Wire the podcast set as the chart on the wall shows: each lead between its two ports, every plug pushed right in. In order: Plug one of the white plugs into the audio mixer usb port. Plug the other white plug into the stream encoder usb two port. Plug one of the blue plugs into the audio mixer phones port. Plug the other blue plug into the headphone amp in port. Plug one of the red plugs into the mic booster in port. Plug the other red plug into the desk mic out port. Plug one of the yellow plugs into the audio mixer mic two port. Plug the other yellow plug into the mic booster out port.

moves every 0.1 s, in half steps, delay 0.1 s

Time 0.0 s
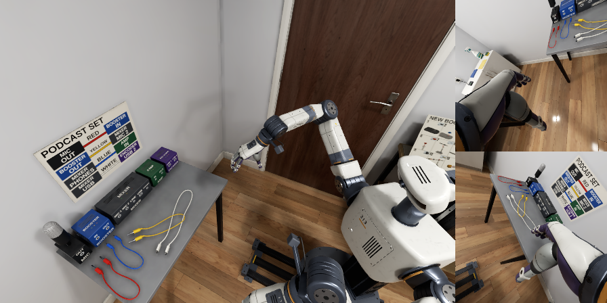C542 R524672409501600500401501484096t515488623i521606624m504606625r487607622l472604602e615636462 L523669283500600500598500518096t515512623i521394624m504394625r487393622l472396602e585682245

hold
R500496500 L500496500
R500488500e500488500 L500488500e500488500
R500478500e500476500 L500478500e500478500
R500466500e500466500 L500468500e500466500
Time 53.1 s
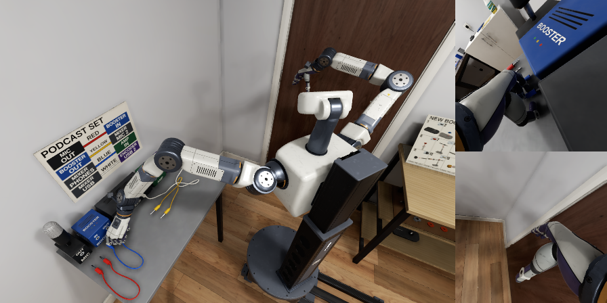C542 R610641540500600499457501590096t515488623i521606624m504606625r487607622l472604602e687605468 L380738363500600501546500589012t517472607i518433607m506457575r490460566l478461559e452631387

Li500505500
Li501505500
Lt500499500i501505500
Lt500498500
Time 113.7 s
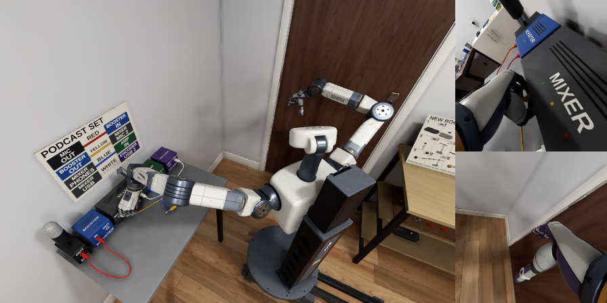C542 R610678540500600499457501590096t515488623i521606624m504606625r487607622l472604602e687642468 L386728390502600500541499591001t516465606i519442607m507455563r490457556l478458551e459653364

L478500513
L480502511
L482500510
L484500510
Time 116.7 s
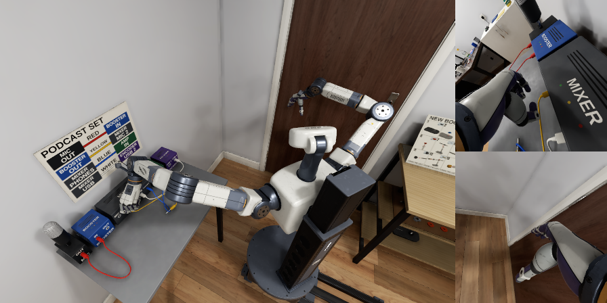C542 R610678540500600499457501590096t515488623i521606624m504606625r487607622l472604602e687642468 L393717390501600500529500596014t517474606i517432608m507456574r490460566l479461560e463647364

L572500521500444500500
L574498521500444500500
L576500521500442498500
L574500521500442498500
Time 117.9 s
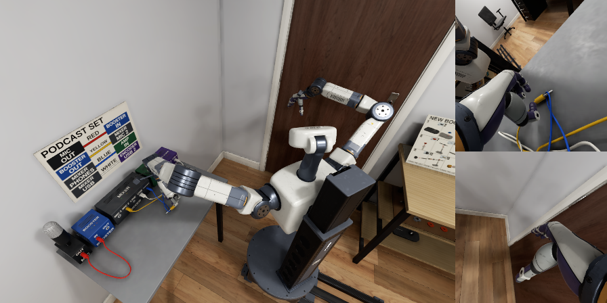C542 R610678540500600499457501590096t515488623i521606624m504606625r487607622l472604602e687642468 L433726401499600500424500565015t517474606i517432608m507456574r490460566l479461560e465644368

L502504500
hold
hold
L500508500
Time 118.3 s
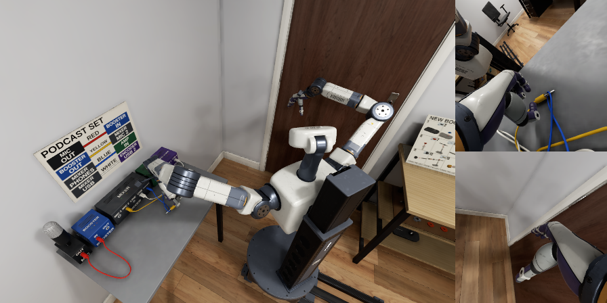C542 R610678540500600499457501590096t515488623i521606624m504606625r487607622l472604602e687642468 L434727401500600500422500563015t517474606i517432608m507456574r490460566l479461560e464644367

L500518498
L500530498
L498536498502500502500
L498534498
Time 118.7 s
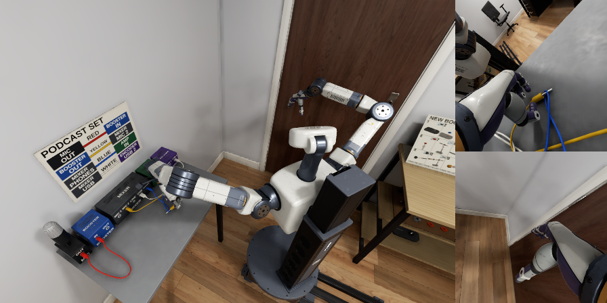C542 R610678540500600499457501590096t515488623i521606624m504606625r487607622l472604602e687642468 L434733401500600500422500563015t517474606i517432608m507456574r490460566l479461560e463647367

L500528500
L500522500e497506510
L500516500
hold
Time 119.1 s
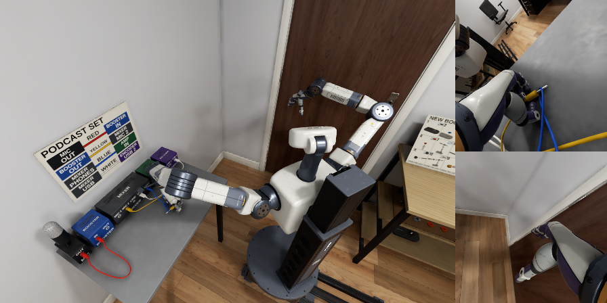C542 R610678540500600499457501590096t515488623i521606624m504606625r487607622l472604602e687643468 L434738401499600500422499563014t517474606i518432607m507456574r490460566l479461560e462648369

hold
Li499499501
hold
Lt500495501i500504502
Li500504501
hold
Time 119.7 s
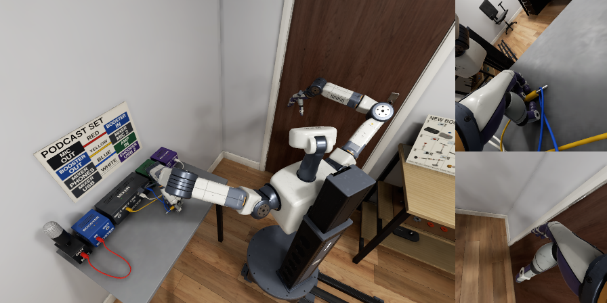C542 R610678540500600499457501590096t515488623i521606624m504606625r487607622l472604602e687642468 L434738400499600500422499563010t517471607i518435607m507456574r490460566l479461560e462648369

Li500504501
L498506500i500504501
Lt500498500i500504501
Lt500497500i500505501
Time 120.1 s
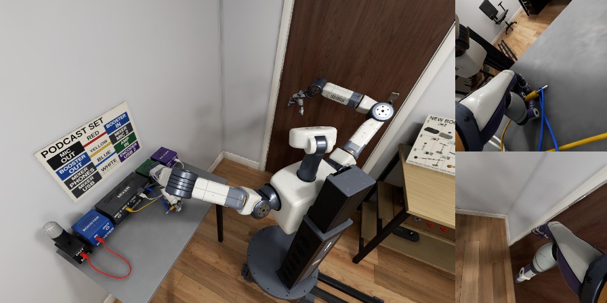C542 R610678540500600499457501590096t515488623i521606624m504606625r487607622l472604602e687642468 L434738401499600501422499563006t517469607i518439608m507456574r490460566l479461560e462648369

Lt500496500
Lt500501499i500501500
Lt501494496i501506496m500500499r500500499l500499499
Lt502487493i502512493m500500497r500500497l501500497
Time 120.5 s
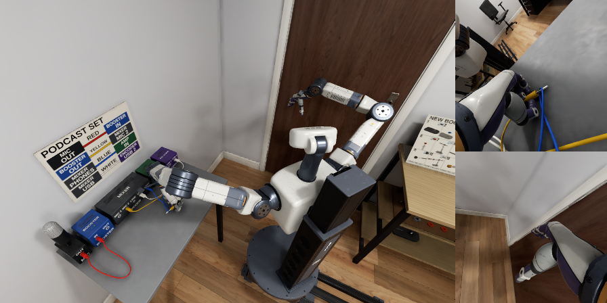C542 R610678540500600499457501590096t515488623i521606624m504606625r487607622l472604602e687643468 L435738400499600500422499563004t517467606i518441607m507456574r490460566l479461560e462648369

Lt502483491i503515491l501500497
Lm500500497r500500497l501500497
Lt502484492i503515492m500500497r500500497l501500497
L500502502m500500497r500500497
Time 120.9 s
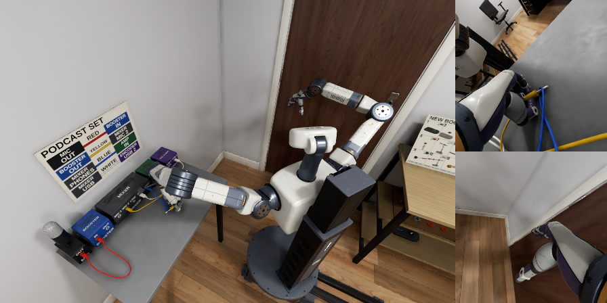C542 R610678540500600499457501590096t515488623i521606624m504606625r487607622l472604602e687643468 L434738401499600500422499563001t517465605i519442606m507456570r490460562l479461556e462648369

L503502507m500500497r500500497l500500498
L510500514i503516492m500500497r500499497l500500498
L517496523
L522494528m500500497r499499498l500499498
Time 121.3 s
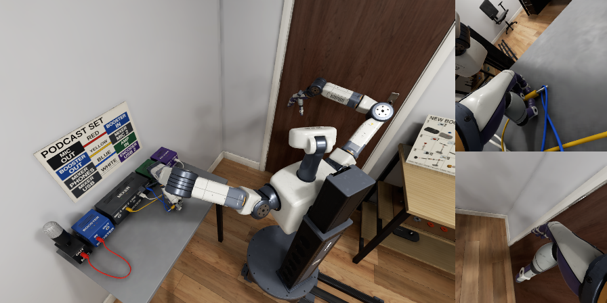C542 R610678540500600499457501590096t515488623i521606624m504606625r487607622l472604602e687642468 L436738403499600500422499563001t517465605i518442607m507456566r491460558l479461553e462648369

L524494528
L521494523
L514496516i504516490m500499499r500499499l500499499
L507498509
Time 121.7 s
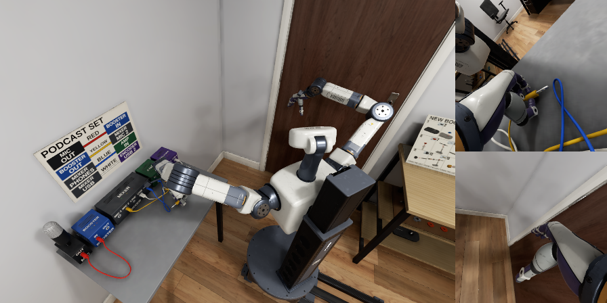C542 R610678540500600499457501590096t515488623i521606624m504606625r487607622l472604602e687642468 L440736408499600500422499563001t517465606i518442607m507456564r490459557l479460552e463646372

hold
Lr500498499l500499500
hold
L500498498
L498492498
L497486495500502500500
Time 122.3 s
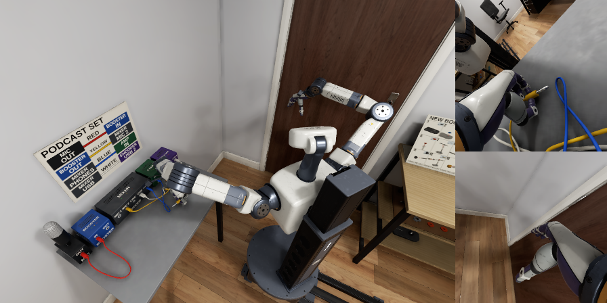C542 R610678540500600499457501590096t515488623i521606624m504606625r487607622l472604602e687642468 L441736409499600501422499563001t517465606i518442607m507455563r490457556l478458551e463646372

L494474489500506500500
L490464484500512500500
L481460475500522500500
L473464464498532500500
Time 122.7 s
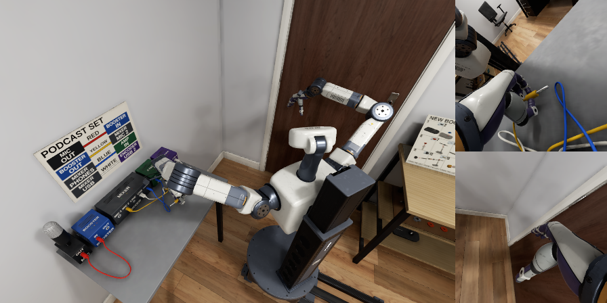C542 R610678540500600499457501590096t515488623i521606624m504606625r487607622l472604602e687642468 L440731406499600501425499566001t517465606i518442607m507455563r490457556l478458551e464644370

L464472454498540500500
L459482449500544500500
L456492445500544500500
L454498445498544502500
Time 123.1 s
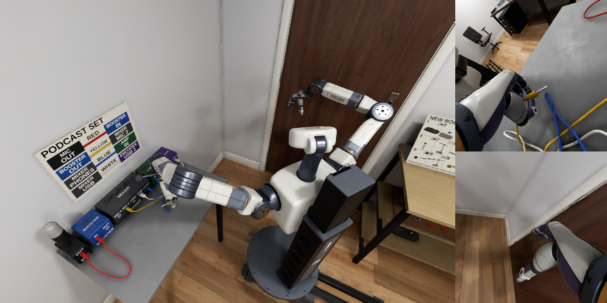C542 R610678540500600499457501590096t515488623i521606624m504606625r487607622l472604602e687643468 L431724396500600501450499587001t517465606i518442607m507455563r490457556l478458551e467643362

L451500446498544502500e508498473
L449502450500544502500e508500473
L448506452500542502500e506504471
L448508452500542502500e504506470
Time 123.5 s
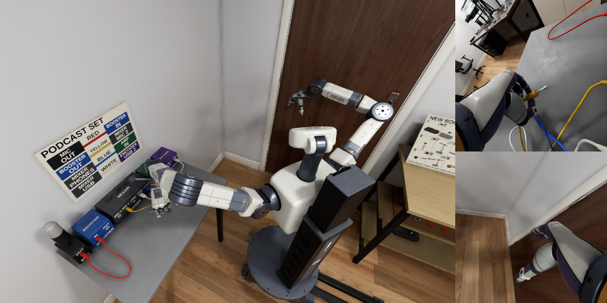C542 R610678540500600499457501590096t515488623i521606624m504606625r487607622l472604602e687643468 L421724386500600501477499597001t517465606i518442607m507455563r490457556l478458551e468643357

L448506452500544502500
L452506453500542502500
L458504453498538502500
L462502458498536502500
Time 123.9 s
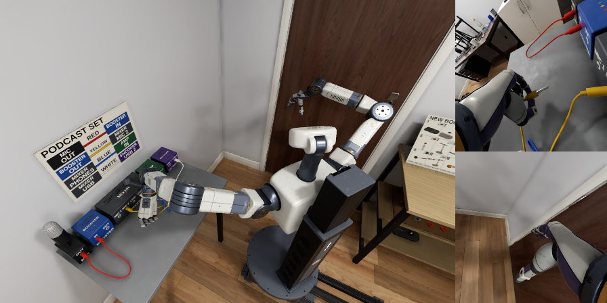C542 R610678540500600499457501590096t515488623i521606624m504606625r487607622l472604602e687642468 L410725376500600501508499600001t517465606i518442607m507455563r490457556l478458551e469644350

L472502470500526502500
L481502481500516502500
L489500492500508500500
hold
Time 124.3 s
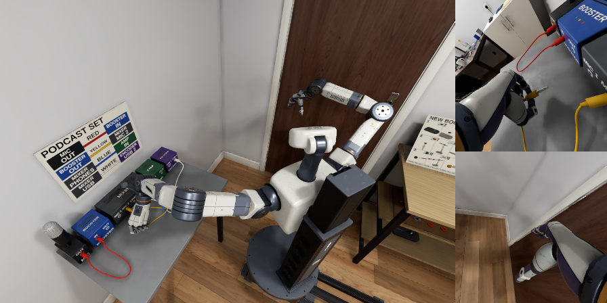C542 R610678540500600499457501590096t515488623i521606624m504606625r487607622l472604602e687642468 L404726369500600501528500596001t517465606i518442607m507455563r490457556l478458551e471645345

L500500500500500502500
hold
hold
L493500495500502500500
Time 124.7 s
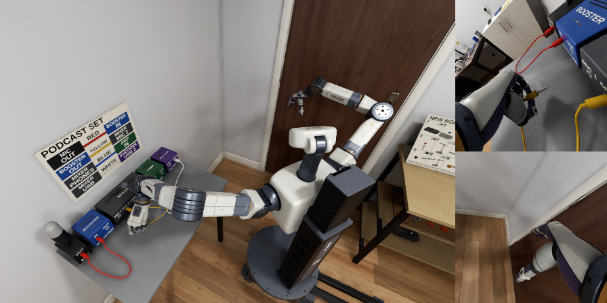C542 R610678540500600499457501590096t515488623i521606624m504606625r487607622l472604602e687642468 L403726368499600500529500596001t517465606i518442607m507455563r490457556l478458551e471645345

L484502487498506500500
L471504478498510502500
L462506470495512503500
L455506465493514503500
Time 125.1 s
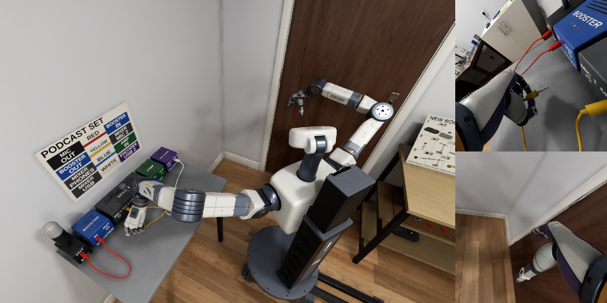C542 R610678540500600499457501590096t515488623i521606624m504606625r487607622l472604602e687642468 L400726366499600500533501594001t517465606i518442607m507455563r490457556l478458551e471646345

L450508466493514503500
L451506477495512503500
L455504487498508502500
L462502498
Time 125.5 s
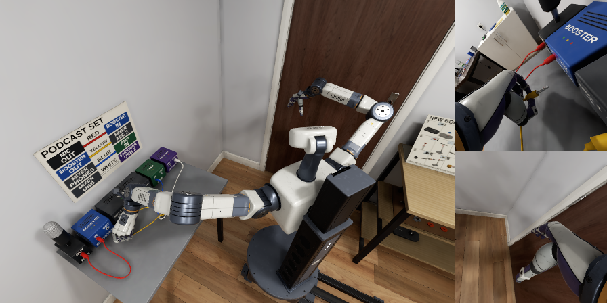C542 R610678540500600499457501590096t515488623i521606624m504606625r487607622l472604602e687642468 L388728359497600495543505590001t517465606i518442607m507455563r490457556l478458551e467650345

L469502506
L478500509
L487500506
L495500503500502502500t503485492i504516489
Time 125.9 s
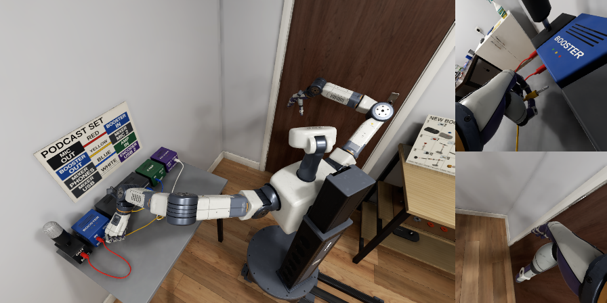C542 R610678540500600499457501590096t515488623i521606624m504606625r487607622l472604602e687642468 L382728360497600495543506590001t517465606i518442607m507455563r490457556l478458551e465653347

hold
hold
hold
hold
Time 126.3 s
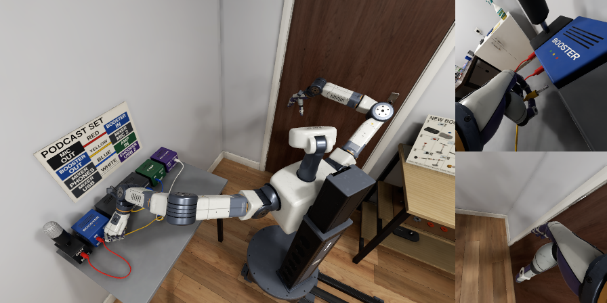C542 R610678540500600499457501590096t515488623i521606624m504606625r487607622l472604602e687642468 L382728360496600495544506590001t518465606i518442607m507455563r490457556l478458551e465653347

L498500500
L496500501
L493500503
L491500505
L491500507500498500500
